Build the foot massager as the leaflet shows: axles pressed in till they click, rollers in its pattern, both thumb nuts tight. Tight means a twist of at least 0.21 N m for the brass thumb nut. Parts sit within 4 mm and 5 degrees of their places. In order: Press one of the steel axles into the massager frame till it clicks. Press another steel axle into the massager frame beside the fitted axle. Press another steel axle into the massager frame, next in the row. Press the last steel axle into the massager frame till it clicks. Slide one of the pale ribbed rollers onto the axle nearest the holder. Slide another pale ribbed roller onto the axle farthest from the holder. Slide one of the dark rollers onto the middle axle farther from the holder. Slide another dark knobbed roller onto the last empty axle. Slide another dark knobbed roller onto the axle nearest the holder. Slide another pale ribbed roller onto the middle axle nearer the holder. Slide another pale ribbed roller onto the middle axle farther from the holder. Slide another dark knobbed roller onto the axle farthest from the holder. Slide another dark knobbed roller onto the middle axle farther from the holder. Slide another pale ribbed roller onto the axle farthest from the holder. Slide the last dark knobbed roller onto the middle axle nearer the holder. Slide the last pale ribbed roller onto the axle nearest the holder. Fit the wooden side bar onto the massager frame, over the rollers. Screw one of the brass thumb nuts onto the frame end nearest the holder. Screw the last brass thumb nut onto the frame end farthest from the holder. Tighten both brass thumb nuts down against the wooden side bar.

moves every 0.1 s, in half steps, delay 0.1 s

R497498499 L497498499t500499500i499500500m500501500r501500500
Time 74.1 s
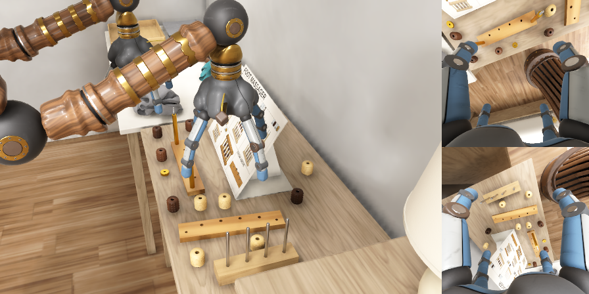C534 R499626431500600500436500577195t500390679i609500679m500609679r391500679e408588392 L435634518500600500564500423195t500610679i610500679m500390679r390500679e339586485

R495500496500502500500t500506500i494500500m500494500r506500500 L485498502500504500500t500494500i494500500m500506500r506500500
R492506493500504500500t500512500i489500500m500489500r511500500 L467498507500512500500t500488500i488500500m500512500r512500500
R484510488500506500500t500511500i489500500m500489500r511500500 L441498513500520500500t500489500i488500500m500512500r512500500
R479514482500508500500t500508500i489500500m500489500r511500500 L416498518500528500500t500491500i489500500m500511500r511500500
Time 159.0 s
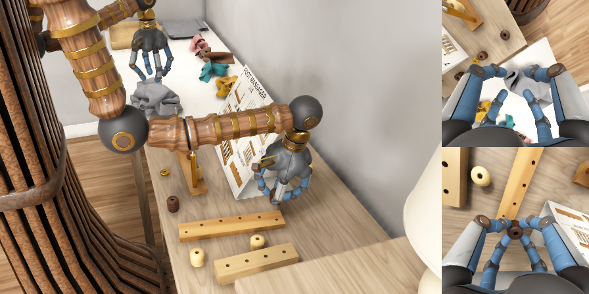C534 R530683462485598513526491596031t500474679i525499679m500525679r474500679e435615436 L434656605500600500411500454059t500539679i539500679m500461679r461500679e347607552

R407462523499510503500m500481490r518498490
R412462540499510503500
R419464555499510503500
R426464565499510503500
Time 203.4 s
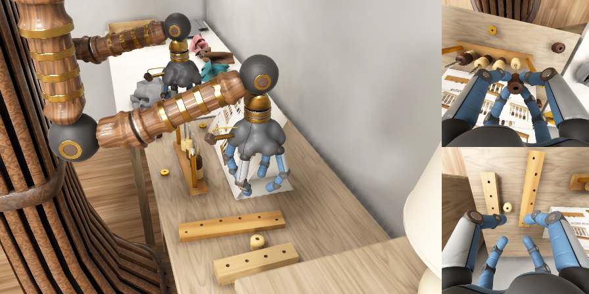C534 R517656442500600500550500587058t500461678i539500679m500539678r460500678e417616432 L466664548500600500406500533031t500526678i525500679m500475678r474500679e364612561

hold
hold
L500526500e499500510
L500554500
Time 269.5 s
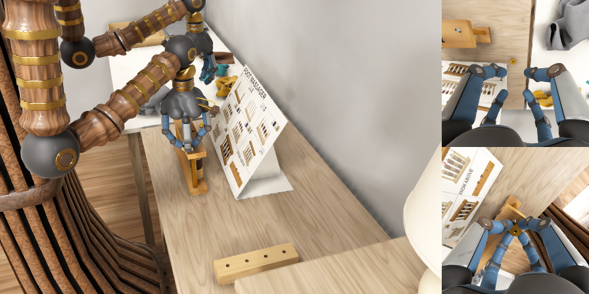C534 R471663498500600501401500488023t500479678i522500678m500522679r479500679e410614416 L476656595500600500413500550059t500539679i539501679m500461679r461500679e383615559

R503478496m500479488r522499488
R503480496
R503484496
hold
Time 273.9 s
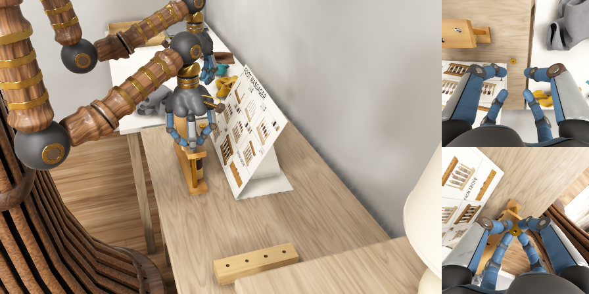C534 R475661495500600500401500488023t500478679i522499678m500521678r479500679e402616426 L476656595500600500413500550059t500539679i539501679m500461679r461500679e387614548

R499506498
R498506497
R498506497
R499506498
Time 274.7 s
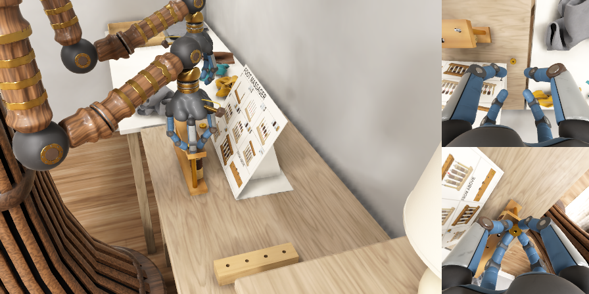C534 R475664496500600500401500488023t500478679i522500678m500521678r479500679e401616425 L476656595500600500413500550059t500539679i539501679m500461679r461500679e387614548

L499506498500484500500t500495500i495499500m500505500r505500500
L501512497500476500500i495500500m500505500
L501516497500470500500t500495500i495500500m500505500r505500500
L501518497500466500500t500498499i497500499m500503499r502500499
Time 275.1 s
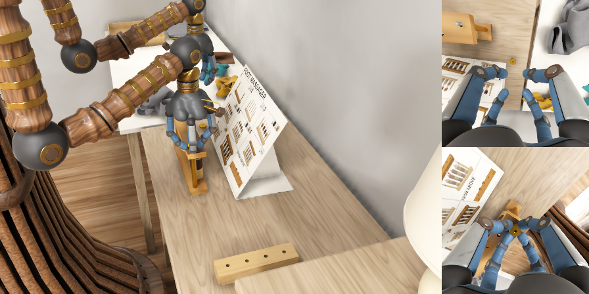C534 R475664496500600500401500488023t500478679i522499678m500521678r479500679e401616425 L476659595500600500407500537050t500534679i534500679m500465679r465500679e387614548

L500518496502464499500t500494498i491500497m500509497r508500497
L501518497502464499500t500499500i498500499m500502499r501500500
L499518498500466500500t500497499i494500498m500506498r506500498
L501518497500466500500t500502502i503500502m500497502r498500502
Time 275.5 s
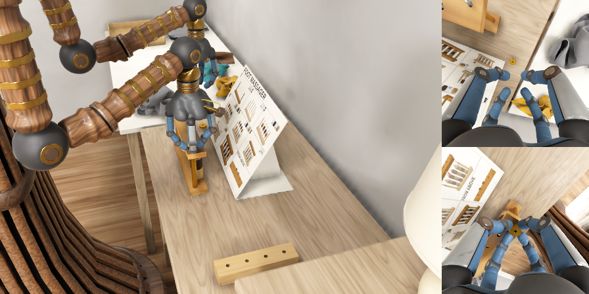C534 R475664496500600500401500488023t500478679i522499678m500521678r479500679e401616425 L477662594500600500401500513039t500530677i528500677m500471677r470500677e386615548

L501518497500464500500t500502501
L501516497499464498500t500502501
L501516497501464497500i502500500
L501518497502464499500
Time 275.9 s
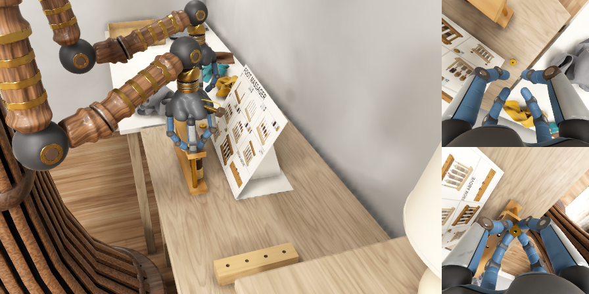C534 R475664496500600500401500488023t500478679i522499678m500521678r479500679e401616425 L477667594500600500401500486043t500532679i531500679m500469679r469500679e386615548

L500518496500464500500
L501518497500464500500
L501518497500466500500
L501518497500466500500
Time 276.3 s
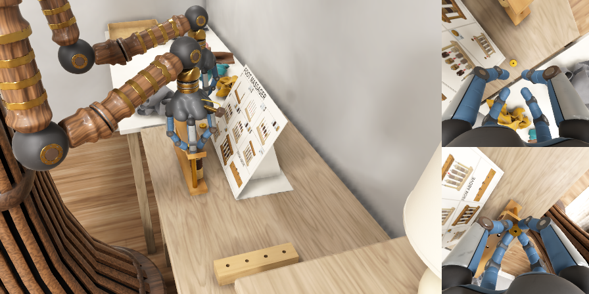C534 R475664496500600500401500488023t500478679i522499678m500521678r479500679e401616425 L478672594499600500410500456044t500532679i532500679m500469679r468500679e385615548

L501518497501464497500
L501518497501464497500
L499518498500464500500
L501518497500464500500
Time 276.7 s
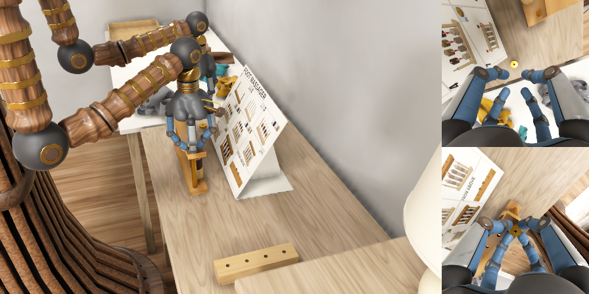C534 R475664496500600500401500488023t500478679i522499678m500521678r479500679e401616425 L478676594500600500426500433044t500532679i532500679m500469679r468500679e385615548

L501518497500466500500
L500518496500466500500
L501518497502464499500
Rt500515492i481499490m500481490r522499487 L501518497502464499500
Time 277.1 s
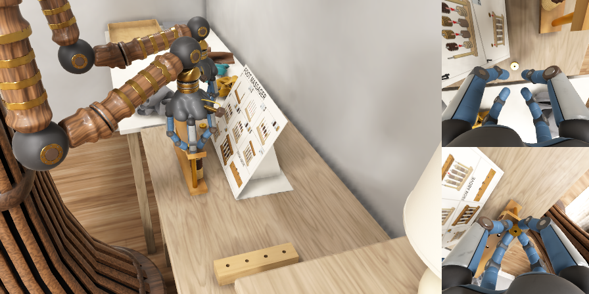C534 R475664496500600500401500488023t500478679i522499678m500521678r479500679e401616425 L478680594499600500444500417044t500532679i532500679m500469679r468500679e385615548

L501516497499464498500
L501518497499464498500
L501518497500466500500
L501518497500466500500
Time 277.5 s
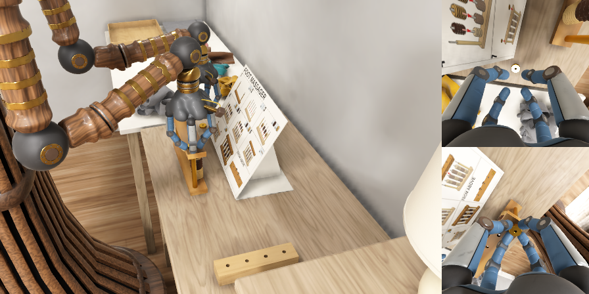C534 R475664496500600500401500488023t500479679i522500678m500521679r479500679e401616425 L479685593500600500470500405044t500532679i532500679m500469679r468500679e385615548

L501518497502464499500
L499522498502466499500
L498528497500470500500
L499534498500482500500
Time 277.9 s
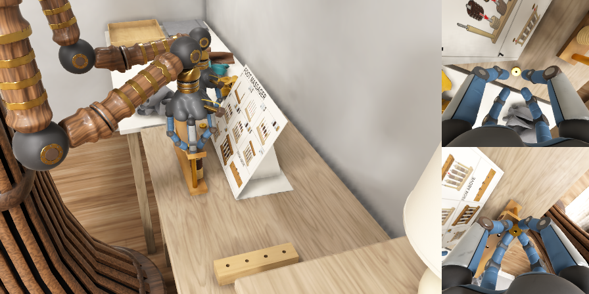C534 R475664496500600500401500488023t500479679i522500678m500521679r479500679e401616425 L479691593500600500499500400044t500532679i532500679m500469679r468500679e386615548

L499534498502492499500
L499522498
L499508498
L499500498
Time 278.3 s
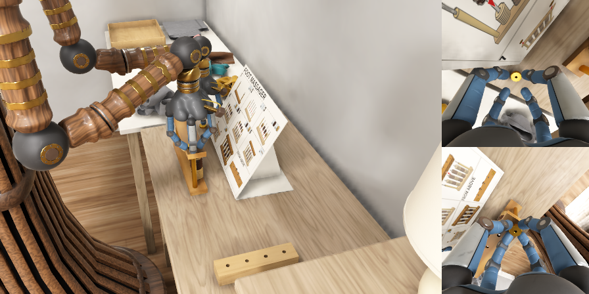C534 R475664496500600500401500488023t500479679i522500678m500521679r479500679e401616425 L480697593499600500506500400044t500532679i532500679m500469679r468500679e386615548

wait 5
L498498497
hold
hold
hold
L499516494499500498500
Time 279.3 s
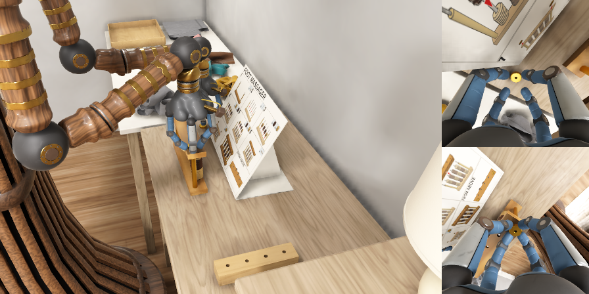C534 R475664496500600500401500488023t500479679i522500678m500521679r479500679e401616425 L479697593500600501506501400044t500532679i532500679m500469679r468500679e386615548

L498534492497502499500
L497536495
L499526498
L499514498
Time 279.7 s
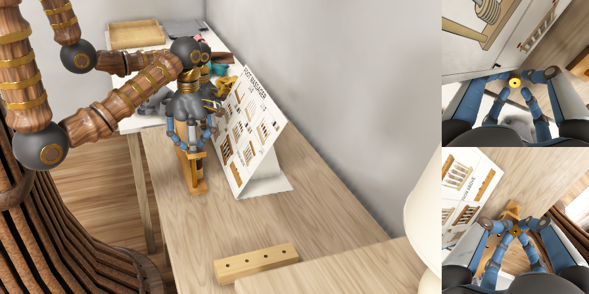C534 R475664496500600500401500488023t500479679i522500678m500521679r479500679e401616425 L479703592500600499505499400044t500532679i532500679m500469679r468500679e387614548

hold
hold
Lm501500500
Lt500497500i498500500m501503500r503500500
